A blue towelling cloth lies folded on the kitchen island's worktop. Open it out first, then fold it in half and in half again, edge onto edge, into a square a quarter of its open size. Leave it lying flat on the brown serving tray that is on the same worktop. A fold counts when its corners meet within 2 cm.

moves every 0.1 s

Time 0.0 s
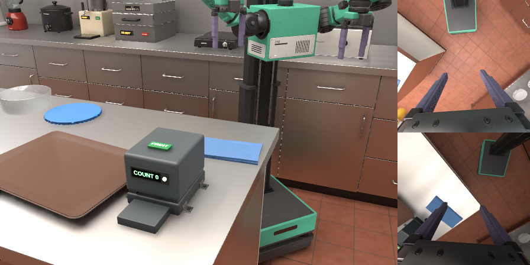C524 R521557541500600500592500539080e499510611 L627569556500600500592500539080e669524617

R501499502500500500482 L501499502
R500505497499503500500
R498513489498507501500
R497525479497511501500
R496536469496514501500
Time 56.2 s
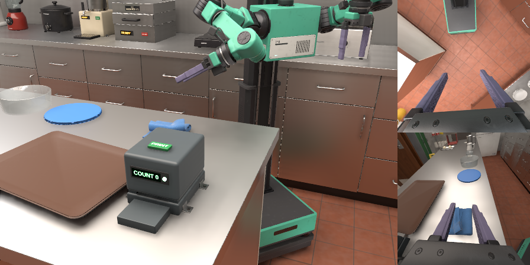C524 R483577524415549521534521591041e507529580 L628569556500600500592500539080e669524617

R501496506
hold
R501499502500500500500
hold
hold
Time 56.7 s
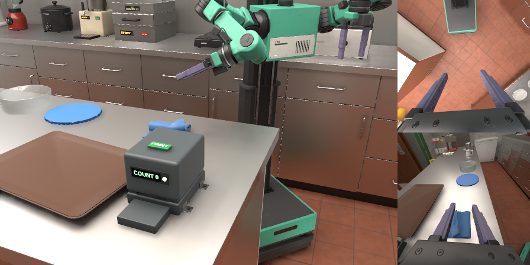C524 R483577525414546522535521592041e509528579 L627569556500600500592500539080e669524617

hold
hold
R500499502
R500499503
R500499503
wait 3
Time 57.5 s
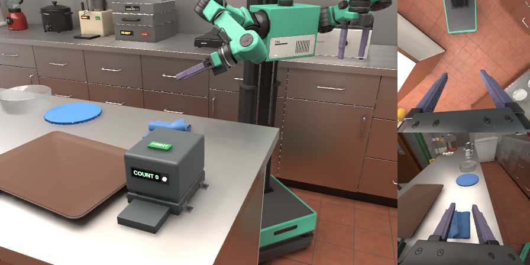C524 R483577526414546522535521591041e508529579 L627569556500600500592500539080e669524617

R500502501e502503498 L501503501e499504499
R500509501e502510498 L501509501e499510499
R501516502e502516499 L500516502e499517499
R501521502e502520499 L500522502e500521499
R501523501e502522498 L501524501e501523499
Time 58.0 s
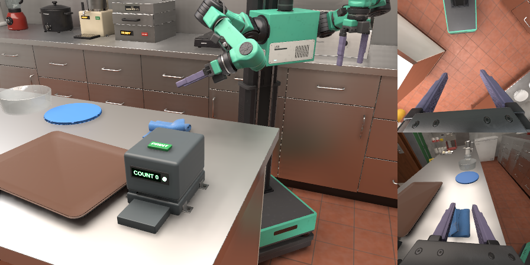C524 R483584526414546522535521591041e508535579 L627576556500600500592500539080e669531617

R500521501e502521498 L501522501e500521499
R500519502e501520499 L500519502e499520500
R501519502e501520499 L500519502e500521499
R500518502e502519499 L501518502e500520499
R500517502e502519499 L501518502e499519500
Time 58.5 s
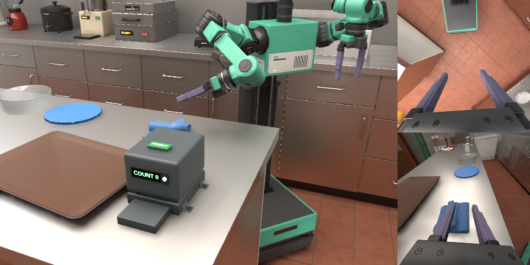C524 R483596526414546522535521591041e508546579 L627588556500600500592500539080e669542617

R501518502e501521499 L501519501e499520499
R501517502e501520499 L500518501e499520499
R500518501e502519499 L500518502e499520499
R500519501e502520499 L500519502e499520499
R500516502e501519499 L501517501e499519499
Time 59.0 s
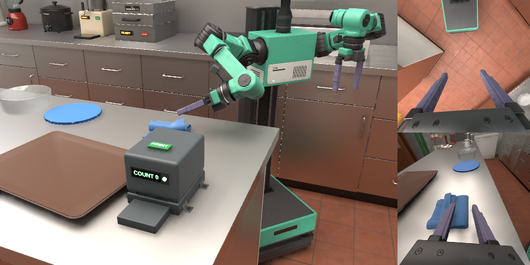C524 R483607525414546522535521591041e508557579 L627599556500600500592500539080e669553617

R501510502e501516500 L501511501e497516499
hold
hold
R500499502
hold
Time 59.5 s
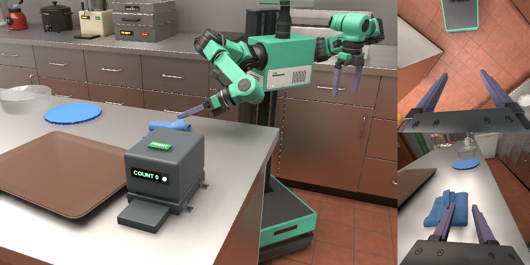C524 R483609526414546522535521591041e508561579 L627601556500600500592500539080e669557617

hold
R495501500506500497492e507498496
R490502500513500495500e513496493
R489503500514500495500e516497490
R490505498513499495492e516500489
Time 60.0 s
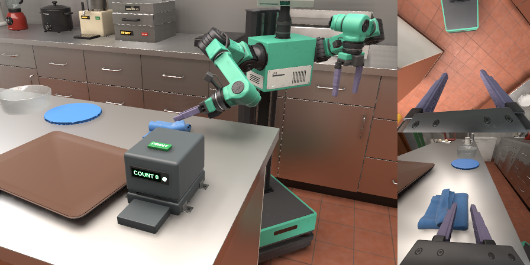C524 R479611525417547530536504593033e512560577 L627602556500600500592500539080e669557617

R491506492508498497500e515505488
R492506485502497499492
R492504480500494500500
R491500476500489500493
R491498475499487500500
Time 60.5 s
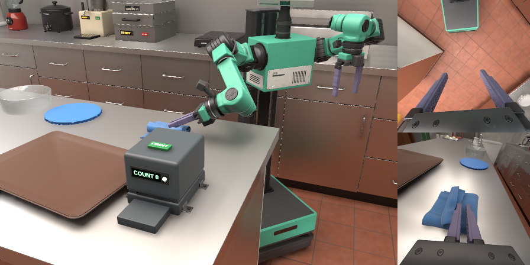C524 R474614516416547526527495596009e518563572 L627602556500600500592500539080e669557617

R492497475499487500500
R492497475499488500500
R493496477499489500500
R499486487
R505477500497499501532
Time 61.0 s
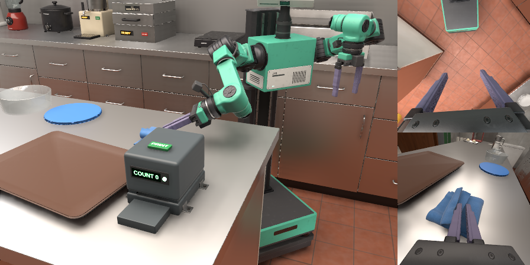C524 R471611504413547510509496599009e520564571 L627602556500600500592500539080e669557617

R512480517494505502500
R518488531491510502500
R520497536489513502500
R519504535488515503500
R515507528490513503500e501494503
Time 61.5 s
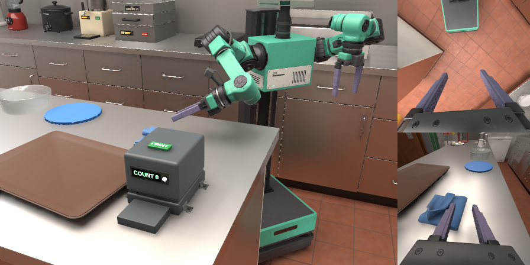C524 R480607517413546517526514596041e514558577 L627602556500600500592500539080e669557617

R511506520493510502500e507493500
R507502512496507501500e506496499
Re504499498
hold
hold
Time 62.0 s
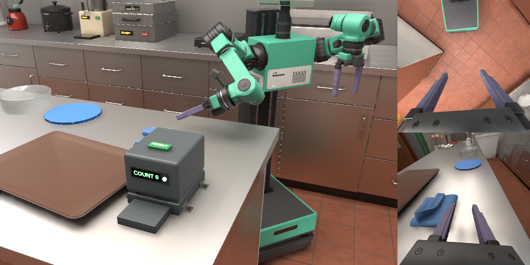C524 R483608522414546522534521591041e516555577 L627602556500600500592500539080e669557617

R497501495
R494502488
R492503482500501499500
R491505479500501499500
R492511482
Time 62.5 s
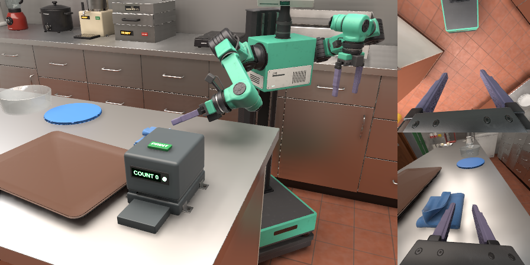C524 R479611515415546524537520591041e521561572 L627602556500600500592500539080e669557617

R494517488500500500500
R497516494
R499512499
R500506501
hold
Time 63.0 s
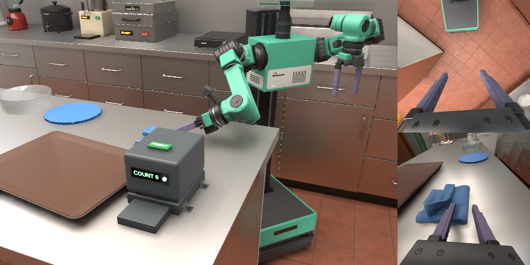C524 R477618511415546525537520591041e525568568 L627602556500600500592500539080e669557617

hold
R500500501500500500492
hold
R501499502500500500492
R501500502500500500492
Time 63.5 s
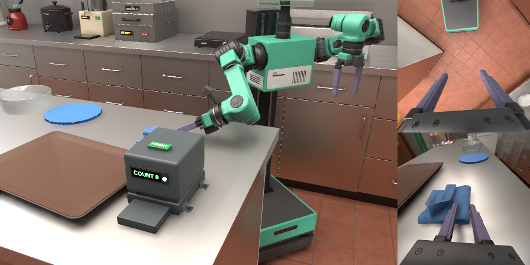C524 R477618510415546524537520591029e525568568 L627602556500600500592500539080e669557617

R500500502500500499492
R500500502500500499492
R500501503500500499492
hold
R500501502500500500493
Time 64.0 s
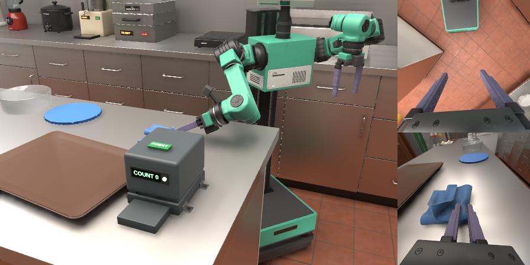C524 R477618511415546524537521591016e525567568 L627602556500600500592500539080e669557617

hold
R500501502501500499495
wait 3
R500501502500500499496
hold
hold
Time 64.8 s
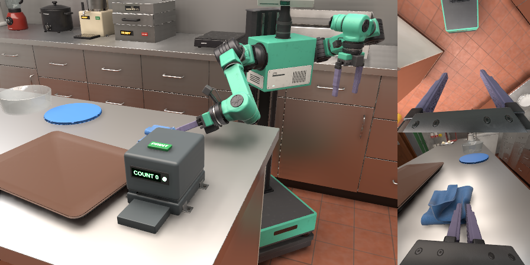C524 R477617511414546524536520591010e525567568 L627602556500600500592500539080e668557617

R500494502
R500486501
R499476500499498500492
R498467498499494501500
R497461495498488502500
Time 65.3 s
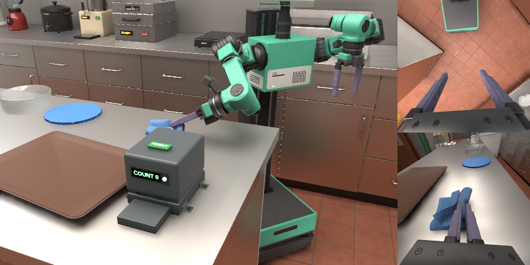C524 R476608509414546520532521592009e522562571 L627602556500600500592500539080e669557617

R494458491497482502500
R490459486497478503500
R486462480497475504500
R484468474497473504500
R484473469497472505500
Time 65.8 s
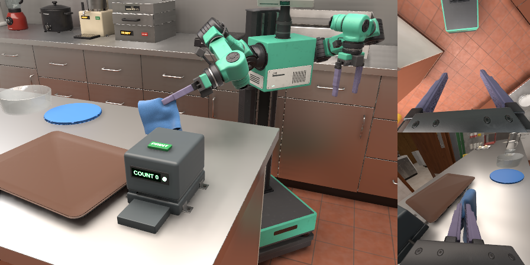C524 R470588499412542480491526596008e509552585 L627602556500600500592500539080e669557617

R486478465497470506500e479502519
R487482462497470506500
R488487460497471506500
R488490458498471506500
R488493457498473506500
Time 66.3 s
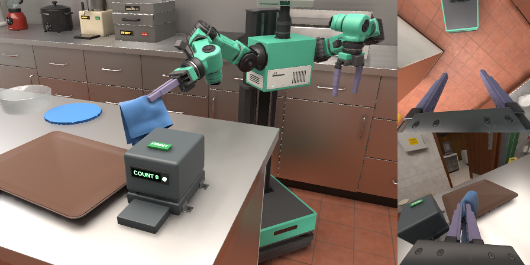C524 R463580480428534439445526579008e500556591 L627602556500600500592500539080e669557617

R489494459498476506500
R491495465498479506500
R492496471498483505500
R494497480499490502500
R498497487499496501500
